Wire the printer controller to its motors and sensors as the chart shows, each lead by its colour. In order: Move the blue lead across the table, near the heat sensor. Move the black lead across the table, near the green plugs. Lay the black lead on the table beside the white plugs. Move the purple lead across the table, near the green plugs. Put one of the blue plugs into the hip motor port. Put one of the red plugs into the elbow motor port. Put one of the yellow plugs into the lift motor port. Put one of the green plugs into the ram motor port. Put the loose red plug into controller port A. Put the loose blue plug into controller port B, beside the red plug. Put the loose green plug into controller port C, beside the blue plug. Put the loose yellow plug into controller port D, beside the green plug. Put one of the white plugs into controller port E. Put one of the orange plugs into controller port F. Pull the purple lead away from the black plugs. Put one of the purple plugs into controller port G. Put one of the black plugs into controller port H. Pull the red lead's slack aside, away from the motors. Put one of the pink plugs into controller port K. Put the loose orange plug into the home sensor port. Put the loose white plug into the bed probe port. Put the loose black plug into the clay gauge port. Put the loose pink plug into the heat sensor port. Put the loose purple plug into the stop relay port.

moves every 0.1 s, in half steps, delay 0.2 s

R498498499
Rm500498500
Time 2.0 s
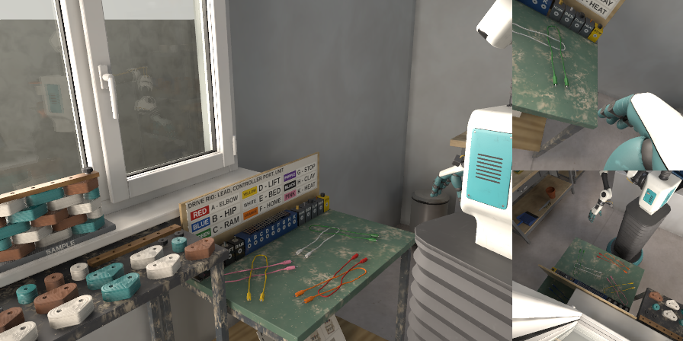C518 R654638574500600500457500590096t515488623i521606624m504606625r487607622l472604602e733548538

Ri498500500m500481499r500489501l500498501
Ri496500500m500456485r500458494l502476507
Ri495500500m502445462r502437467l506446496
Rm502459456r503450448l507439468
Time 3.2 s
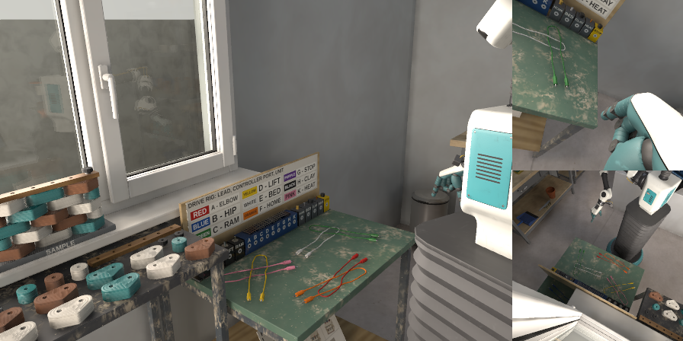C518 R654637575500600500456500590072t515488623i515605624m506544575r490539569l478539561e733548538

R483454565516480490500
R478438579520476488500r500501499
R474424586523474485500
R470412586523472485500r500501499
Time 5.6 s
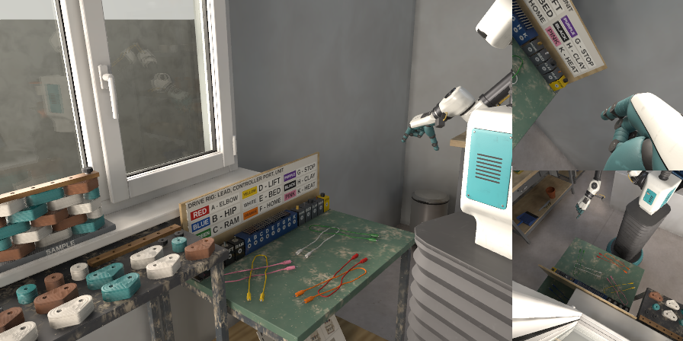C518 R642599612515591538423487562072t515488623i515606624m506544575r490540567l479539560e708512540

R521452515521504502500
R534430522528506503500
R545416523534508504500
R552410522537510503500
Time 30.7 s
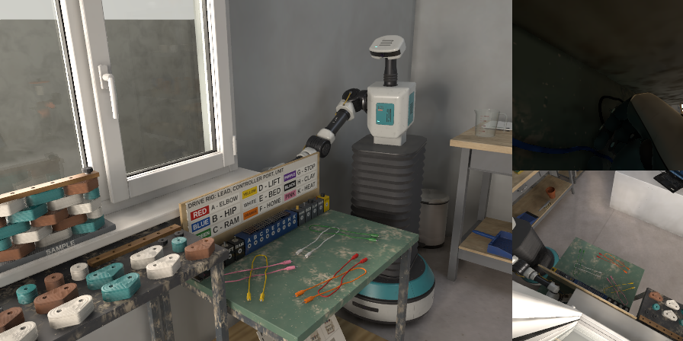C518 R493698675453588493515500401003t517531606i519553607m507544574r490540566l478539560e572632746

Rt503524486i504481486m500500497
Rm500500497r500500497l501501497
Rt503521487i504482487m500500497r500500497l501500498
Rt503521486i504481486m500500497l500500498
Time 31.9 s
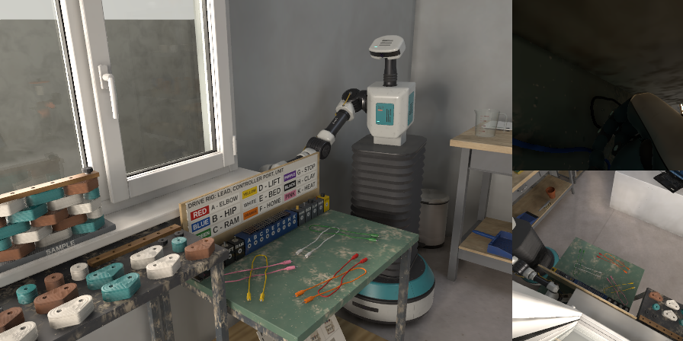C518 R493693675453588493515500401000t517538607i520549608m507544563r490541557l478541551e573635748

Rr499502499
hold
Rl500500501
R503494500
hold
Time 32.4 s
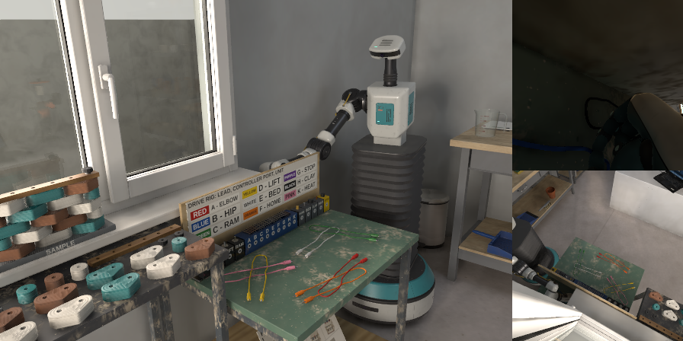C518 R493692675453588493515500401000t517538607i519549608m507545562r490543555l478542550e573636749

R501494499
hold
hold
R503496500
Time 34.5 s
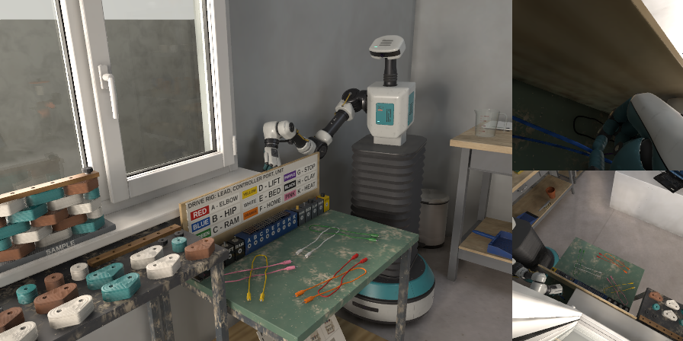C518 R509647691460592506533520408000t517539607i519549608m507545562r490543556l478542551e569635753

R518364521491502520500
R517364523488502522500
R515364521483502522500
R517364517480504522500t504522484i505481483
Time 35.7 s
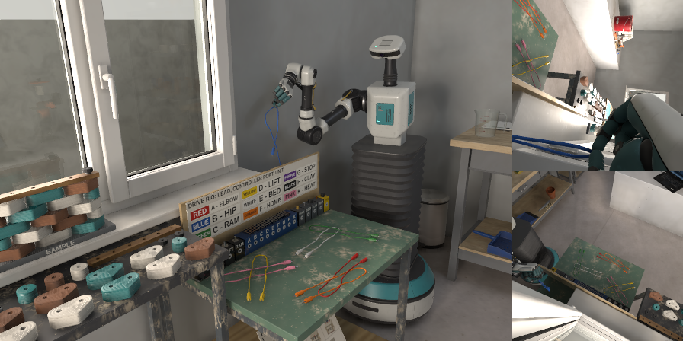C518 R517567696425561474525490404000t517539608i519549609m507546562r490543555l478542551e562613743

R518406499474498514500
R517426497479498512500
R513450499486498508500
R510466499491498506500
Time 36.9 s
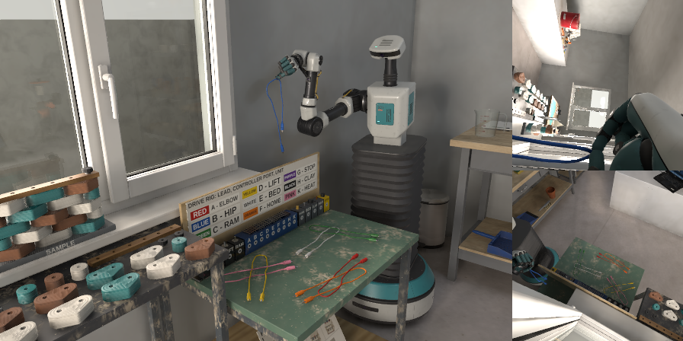C518 R520544695419543461529472409000t517539608i519549609m507546562r489543556l478542551e562604738

R506498500
hold
hold
R504496501
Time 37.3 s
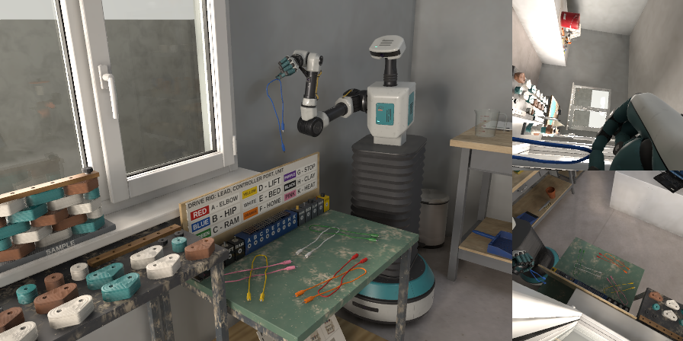C518 R520544695419543461529472409000t517539608i519549609m507546562r489543556l478542551e562604738

hold
hold
hold
hold
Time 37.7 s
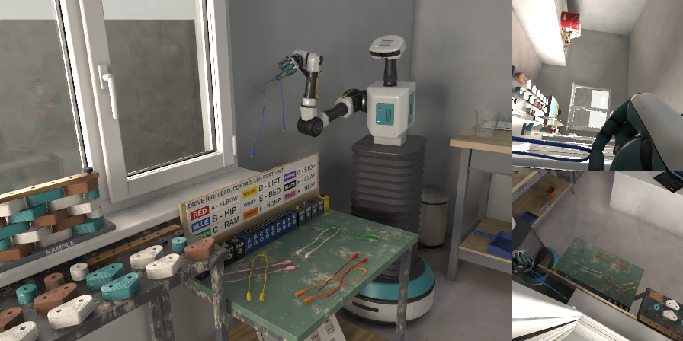C518 R520544695419543461529472409000t517539608i519549609m507546562r489543556l478542551e562604738

hold
hold
hold
hold
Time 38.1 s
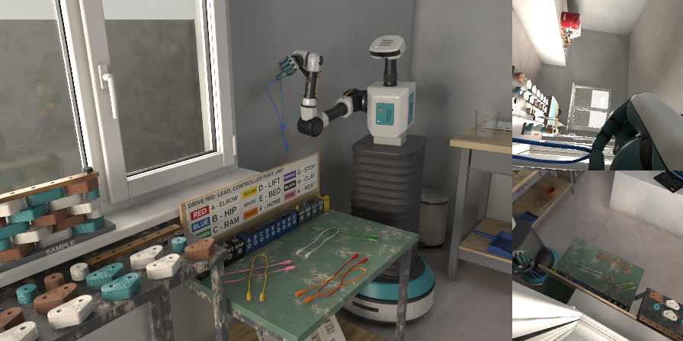C518 R520544695419543461529472409000t517539608i519549609m507546562r489543556l478542551e562604738

hold
B505499507
B513498518
B523496531
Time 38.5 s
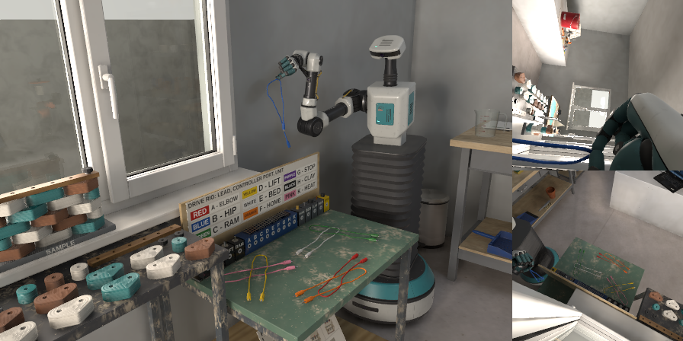C518 R521544695419543460530472409000t517539608i519549609m507546562r489543556l478542551e562604737

B532495542
B540495552
B543495557
B544494559
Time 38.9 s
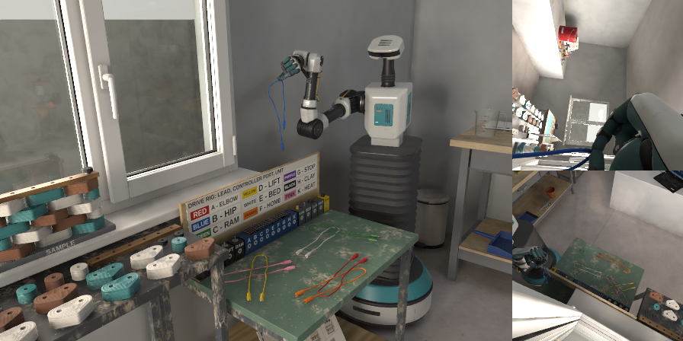C518 R522544670424543452540472413000t517539608i519549609m507546562r489543556l478542551e558604717

B543494558
B540495554
B534496545
B526496535
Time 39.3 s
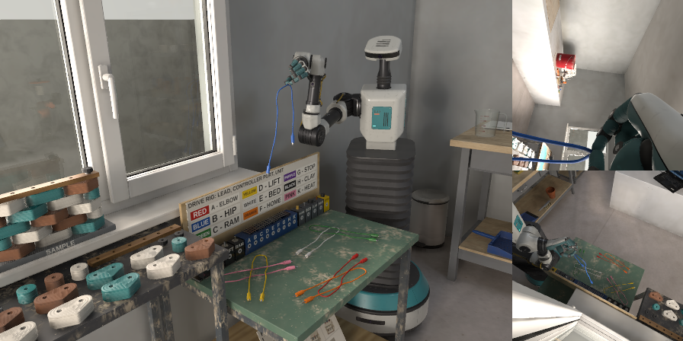C518 R529545633433543440553472420000t517539608i519549609m507546562r489543556l478542551e558604686

B516497522
hold
hold
hold
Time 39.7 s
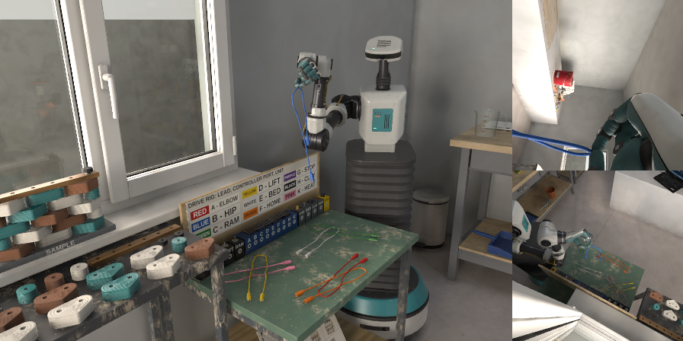C518 R535544617437543435559472424000t517539608i519549609m507546562r489543556l478542551e559604673

hold
hold
hold
hold
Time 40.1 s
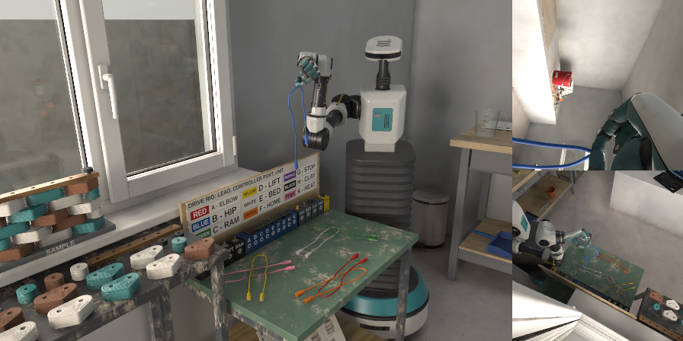C518 R535544618437543435559472424000t517539608i519549609m507546562r489543556l478542551e559604673

hold
hold
hold
hold
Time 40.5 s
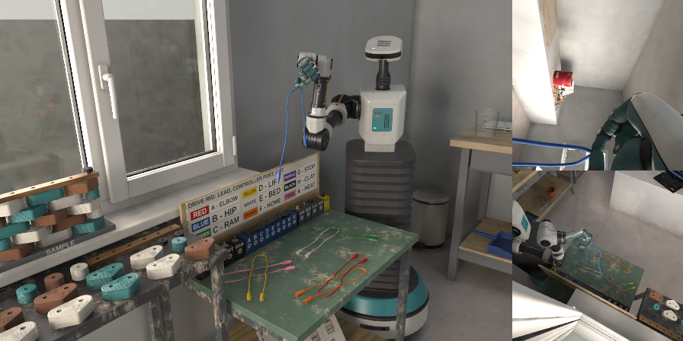C518 R535544618437543435559472424000t517539608i519549609m507546562r489543556l478542551e559604673

hold
hold
hold
hold
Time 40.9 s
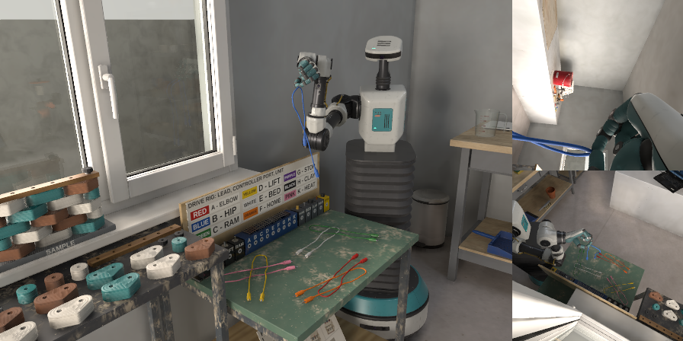C518 R535544618437543435559472424000t517539608i519549609m507546562r489543556l478542551e559604673

R509502500502500499500
R514510496504498498500
R517526488507498497500
R515542480509496496500
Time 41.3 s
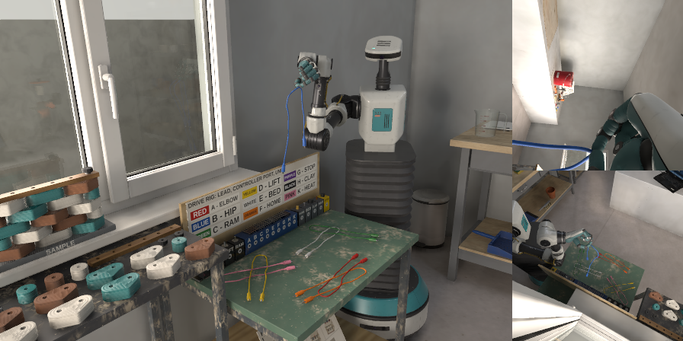C518 R536545618438544436559473424000t517539608i519549609m507546562r489543556l478542551e560605673

R516564473515494495500
R516578467517494494500
R521594460520492491500
R526598455519492489500
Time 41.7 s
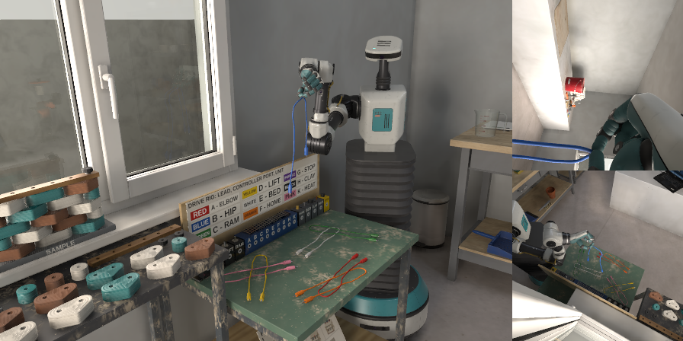C518 R538558613441552438561478424000t517539608i519549609m507546562r489543556l478542551e563611673

R531602453521490488500
R535600451519488489500
R540600453518486487500
R545602458518486487500
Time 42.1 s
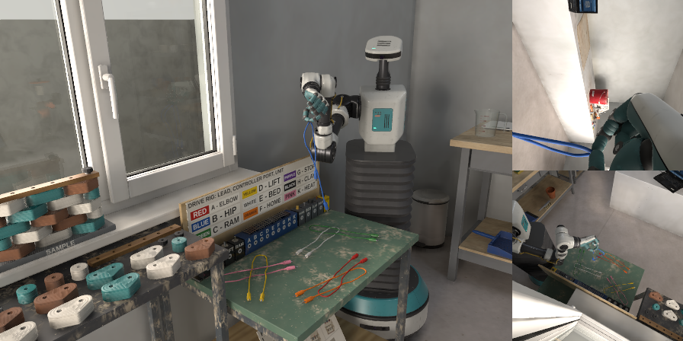C518 R544579603450565443564483425000t517539608i519549609m507546562r489543556l478542551e568620674

R543600465520488486500t502515490i503487489
R545604469520488486500t502514491i503488490
R540606477523488487500
R534610489524490489500
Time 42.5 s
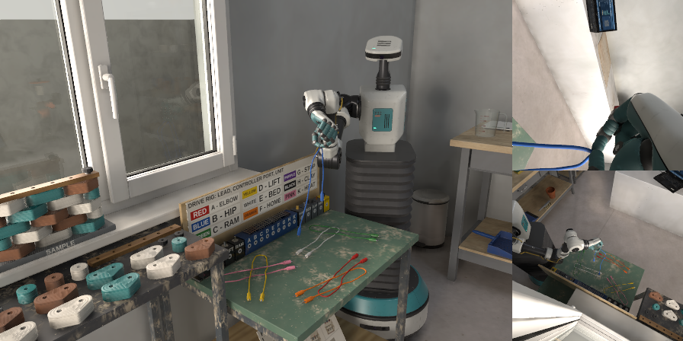C518 R553600595461576448569487429000t517539608i519549609m507546562r489543556l478542551e575628676

R533610505527490492500
R535608519527490492500
R540600535528488494500
R544596548528486494500
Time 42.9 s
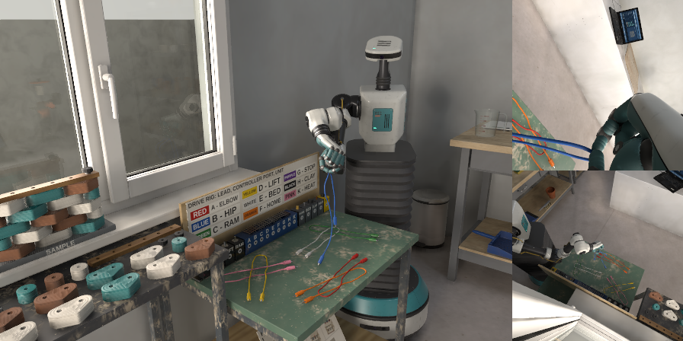C518 R559623596470587461574495432000t517539608i519549609m507546562r489543556l478542551e579635680

R547588560528484494500
R547584566526484495500t502516489i503486488
R549582570525482493500t503519487i504484486
R548580573523482492500t503521485i504482484
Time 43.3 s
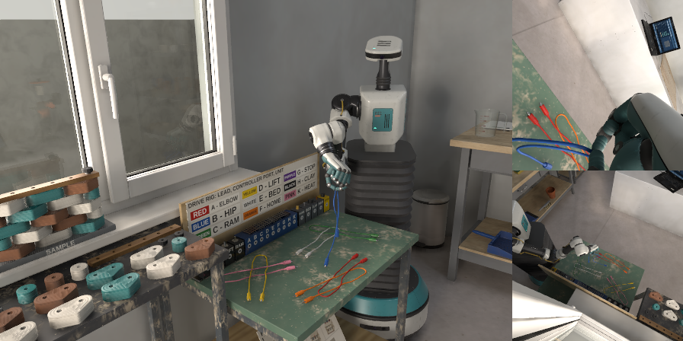C518 R568643607477594475580504440000t518539608i519549609m507546562r489543556l478542551e584644687

R545582572518484492500t503523483i505480482
R542584573516484491500t503522484i505481483
R534582579512484492500t503520486i504483485
R522580587509486496500t502516490i503486489m500500499l500500499
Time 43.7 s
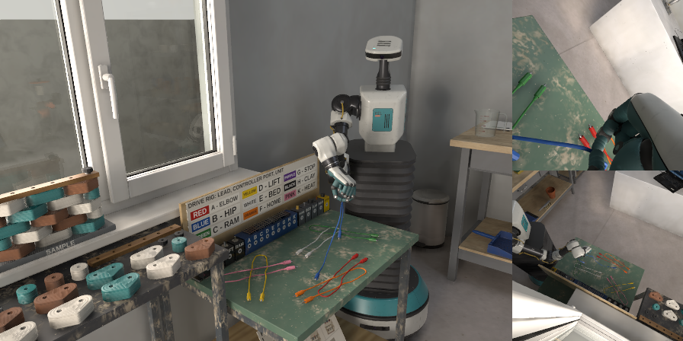C518 R577660622484598485587506451000t518539608i519549608m507546562r489543556l478542551e589654698

R511576594504486498500t502513491i503488490
R504572597498488501500t502515490i503487489m499500500
R507572598494490501500t502514491i503488490l501500501
R514570595489494500500
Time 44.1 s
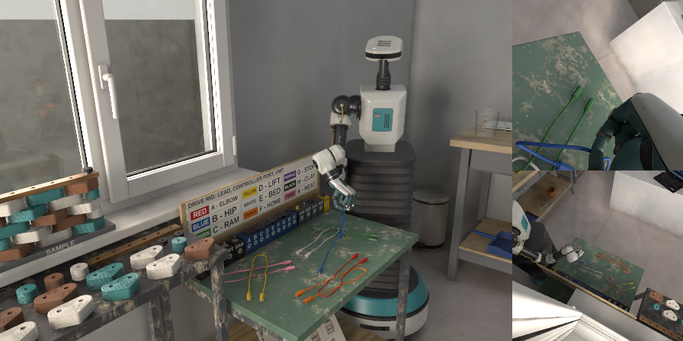C518 R580676640487598486591507459000t518539608i519549609m507546561r490543555l478542550e588663718

R519564581488498499500
R521560572488502497500
R520548555489504496500
R515538544491504500500
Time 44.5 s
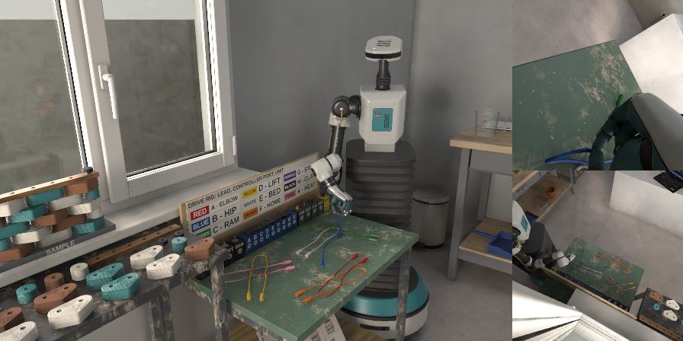C518 R583689656488597479592503461000t518539608i519550609m506546562r489543556l478542551e588667743

R511524528
R508516518497502499500
hold
hold
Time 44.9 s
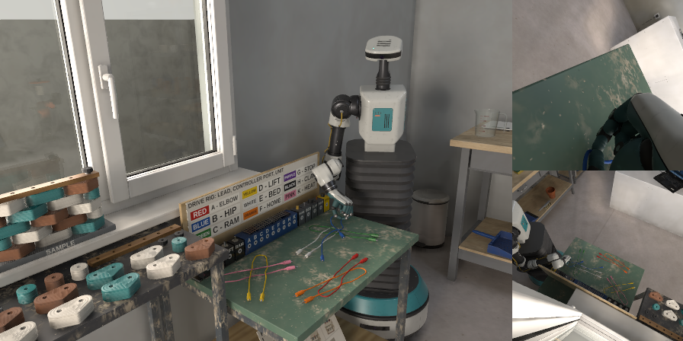C518 R585695663488596475591500459000t518539608i519550609m506546562r489543556l478542551e591666755

hold
hold
hold
R502498499
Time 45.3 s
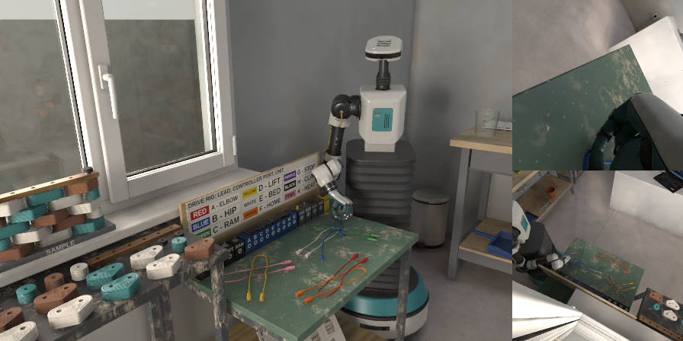C518 R585696663488596475591500459000t518539608i519550609m506546562r489543556l478542551e590666755

R501498497
hold
hold
hold
Rt501510494i502491493m500499502r500500501
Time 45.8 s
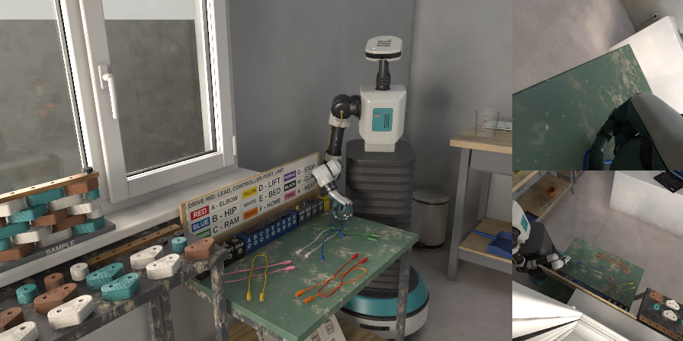C518 R585696663488596475591500459000t518539608i519550609m506546562r489543556l478542551e590666755

Rt499496502i499506501m500499505r500498504l500500503
Rt498479506i497526506m500498508r500498507l500499505
Rt497472507i496532506m500499509r500498508l501498505
Rt498478503i497526503l500499503
Rt498489500m500500504r500499503l500500502
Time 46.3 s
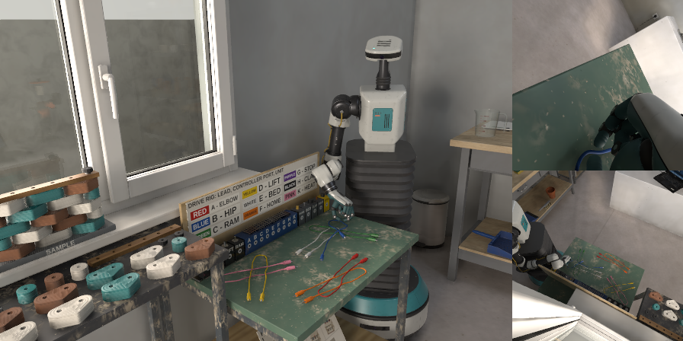C518 R585696663488596475591500459021t516522614i516572614m506543570r490541562l478541555e590666755

Rt500497499m500500502r500500502l500500502
hold
Ri500500501
hold
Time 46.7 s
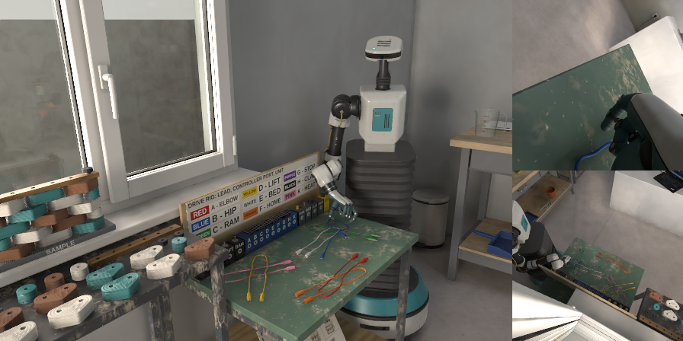C518 R585696663488596475591500459037t515511613i515584614m506543574r490541566l478540558e590666755

Ri500499500l501499501
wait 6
R503496501
R503490501
R503484501
R500472500
R500460500
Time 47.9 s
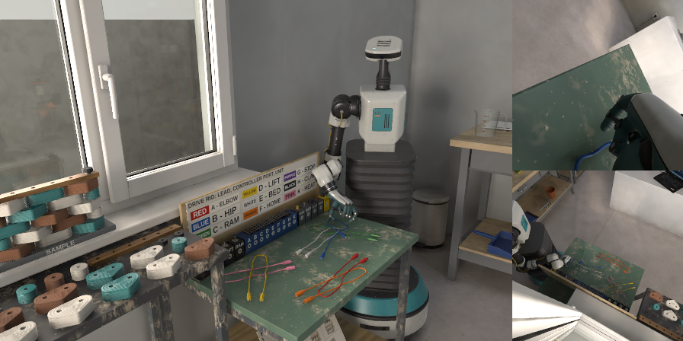C518 R585695663488596475591500459037t515511613i515582614m506543574r490541566l479539559e590666755

R502448499
R502440499
R502442499
R502450499
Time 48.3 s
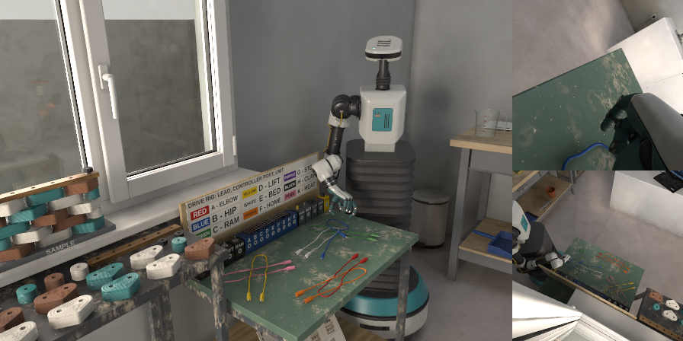C518 R585687663488596474591500459037t515511613i515582614m506543574r490541566l479539559e587666753

R503466501
R503482501
hold
hold
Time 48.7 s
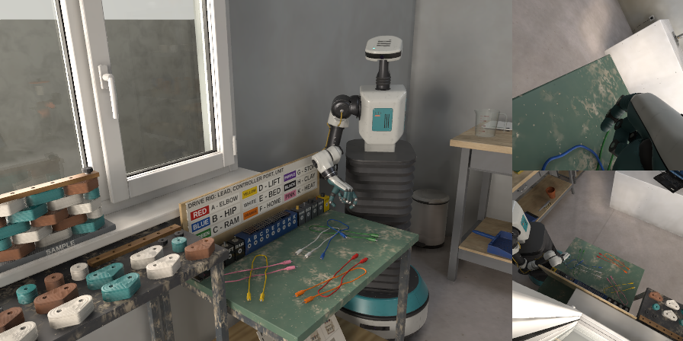C518 R585679663488596475591500459037t515511613i515582614m506543574r490541566l479539559e584666750

R501488493498502501500t501504495i501494493
R497478484497506503500t502511493i502488494
R491460467495512504500t501511494i501489495
R485448452494520505500t501509497
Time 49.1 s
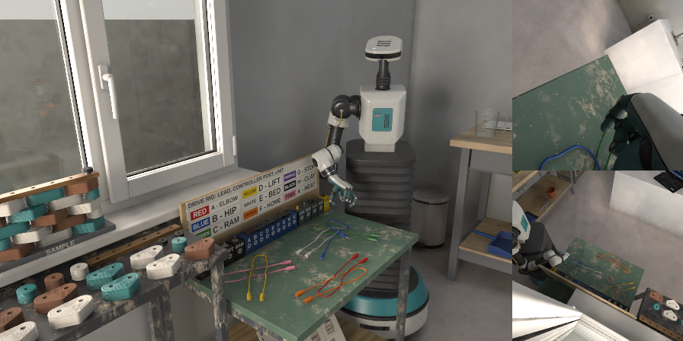C518 R585676661487596474590500457029t516516609i516576609m506543574r490541566l479539559e585666748

R479430435491528504500t501508499i501495500
R475418421493534503500t500502500i500499500
R474412413496538500500t500501499i501494498m500500499r500500498l500500499
R475412406500538496500t500499500i500497500m500500501r500499500l500500501
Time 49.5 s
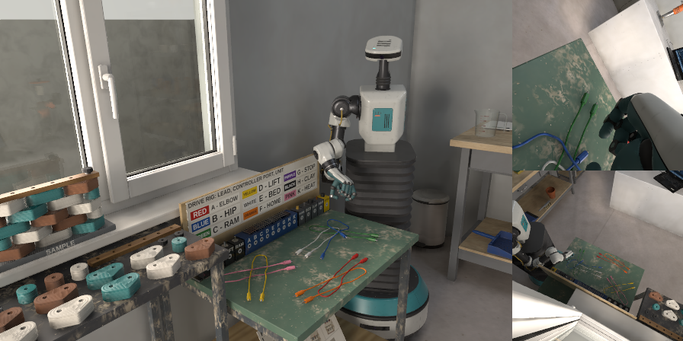C518 R580664649480594472582500442014t517526606i517568608m506543574r490541566l479539559e589666732

R473422400507536492500t500502500m500500501l500500501
R472428394514534492500t501506498i501495498m500500499r500500499l501500500
R465440393522532490500t501514495i502487494m500500497r500500497l501500497
R461452395526530488500t500501500i500498500m500501500r500501500l501500500
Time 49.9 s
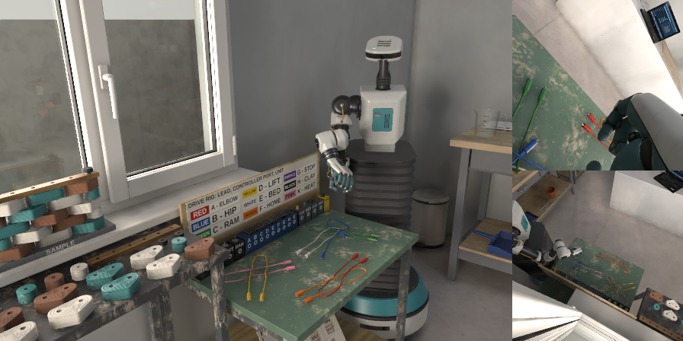C518 R574649630479596481565499424011t517528606i518565607m506543574r490540566l479539560e592658704

R451466406530528489500t500496502i499505503m500500502r500500501l500500501
R446476424527528492500
R451490460515530509500r500500501
R461508500500532524500
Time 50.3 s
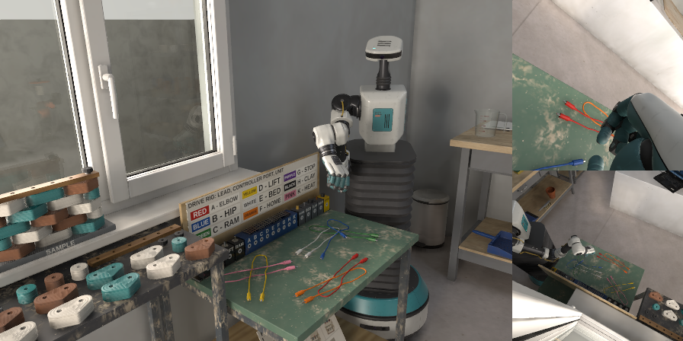C518 R565642612485599504549511414009t517529606i518564608m506543574r490540566l479539559e585641683

R469524547495528533500
R468534576498522534500
R467536578500516529500
R472532565503512521500
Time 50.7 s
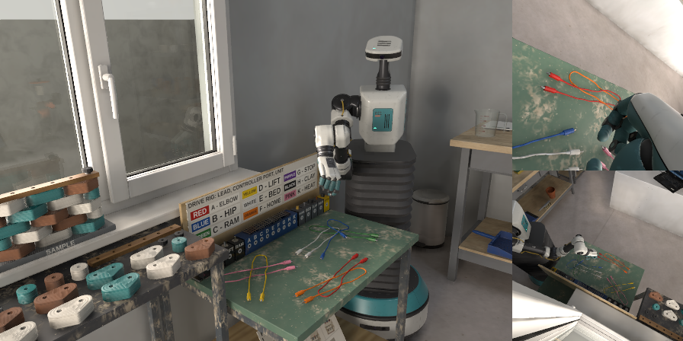C518 R557646617469595509529518406011t518528606i518565608m506543574r490540566l479539559e590645687

R480520544503506512500
R489510529501504508500
R496504515
hold
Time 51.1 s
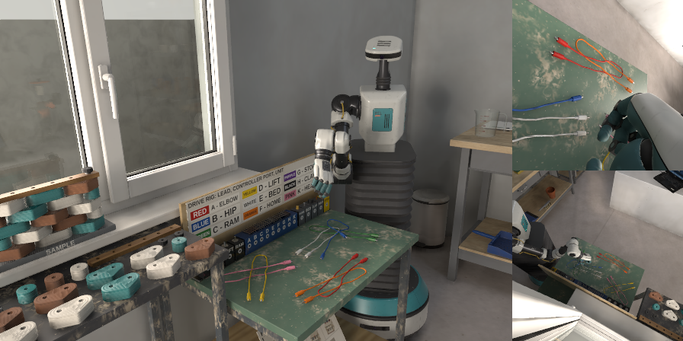C518 R552650627461591512521521405011t518528606i518565608m506543574r490540566l479539559e591652695

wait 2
R503496501
hold
R503496503
R503496503
hold
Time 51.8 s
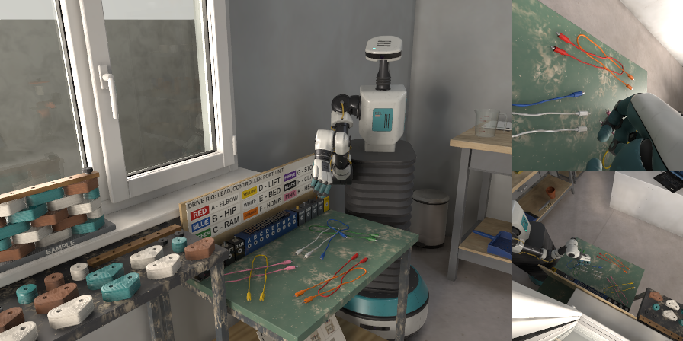C518 R552651628460591512521522405011t518528606i518565608m506543574r490540566l479539559e591652695

hold
B499500500
B493503498
B482507495
B468513491
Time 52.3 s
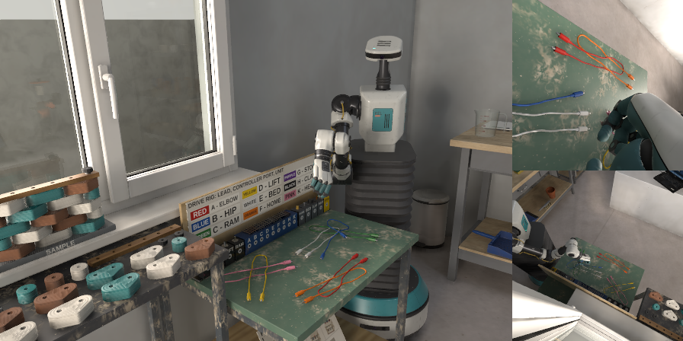C518 R552651628460591512521522405011t518528606i518565608m506543574r490540566l479539559e592652696

B456517489
B447521486
B441523485
B440523484
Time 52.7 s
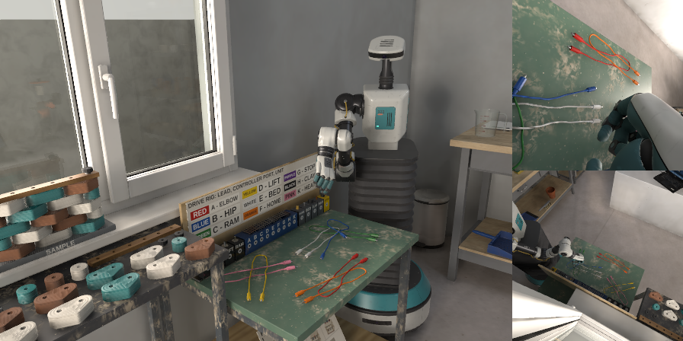C518 R559650646460591513518522404011t518528606i518565608m506543574r490540566l479539559e601652712

B442522485
B449520486
B458517488
B469512491
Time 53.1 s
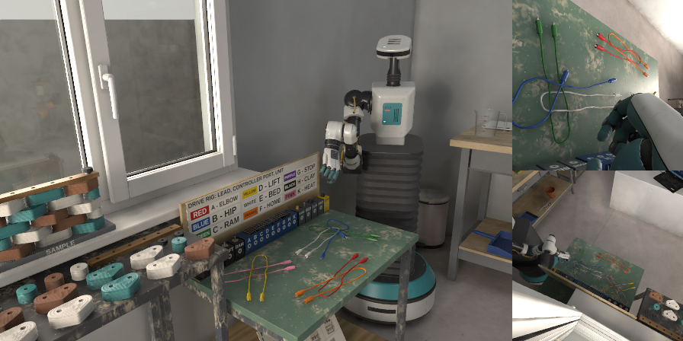C518 R570650671461591515514521403011t518528606i518565608m506543574r490540566l479539559e614652735

B483507496
hold
hold
hold
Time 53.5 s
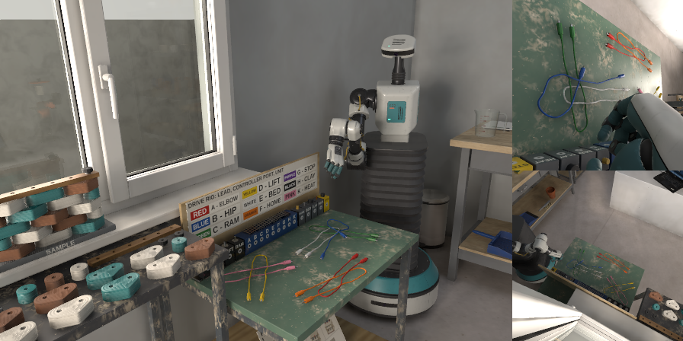C518 R574650680461591515512521403011t518528606i518565608m506543574r490540566l479539559e619652743

hold
hold
R498486504
R486480499
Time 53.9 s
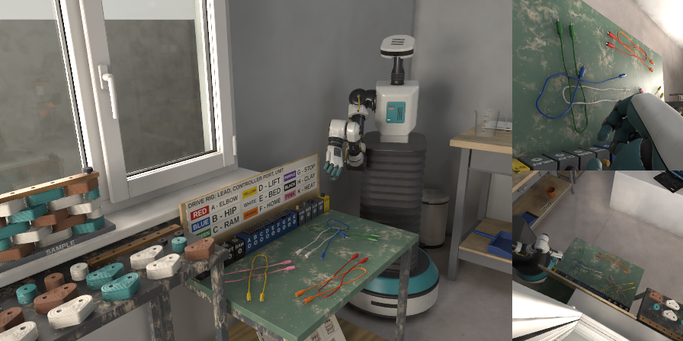C518 R574651679461591515512522403011t518528606i518565608m506543574r490540566l479539559e619652743

R467464494499502498500
R452446493497504499500
R434426493495506498500
R425416494495508498500
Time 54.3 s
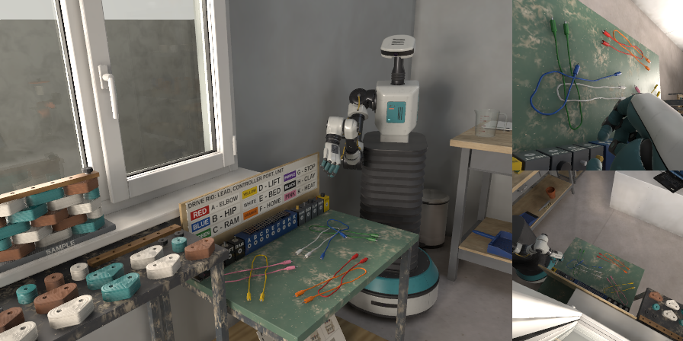C518 R568645678462591515511521403011t518528606i518565608m506543574r490540566l479539559e611649741

R415414500494510497500
R410420507495510498500
R401434519495510498500
R396448531496510500500
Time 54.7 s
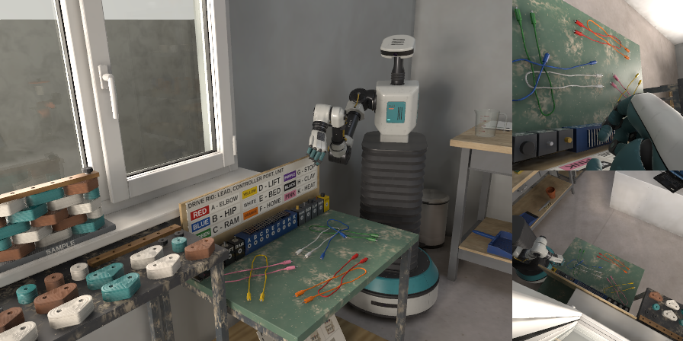C518 R551629678464592514505517402011t518528606i518565608m506543574r490540566l479539559e592637738

R396458543496510498500
R397462549498510497500
R401468553498508492500
R408470552495508491500
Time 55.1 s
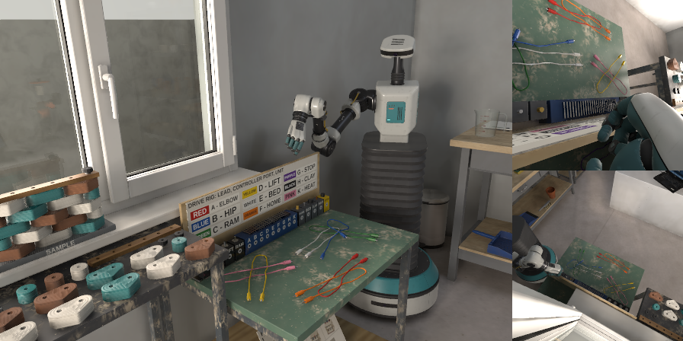C518 R530621685467593515499516401011t518528606i518565608m506543574r490540566l479539559e575627747

R424472548495508491500
R441476538493508492500
R460480527494506494500
R478488517495504496500
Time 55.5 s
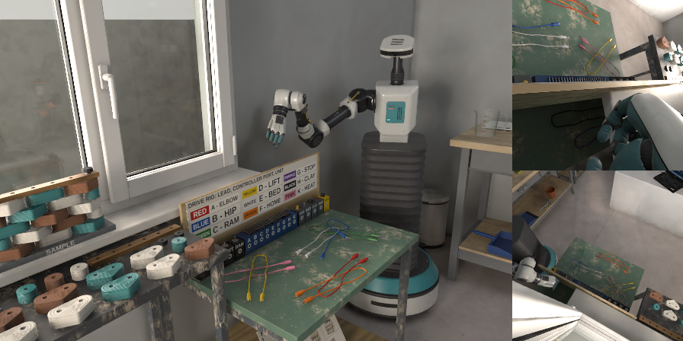C518 R514616694474596514494513401011t518528606i518565608m506543574r490540566l479539559e563618756

R492492509
hold
hold
R503496501
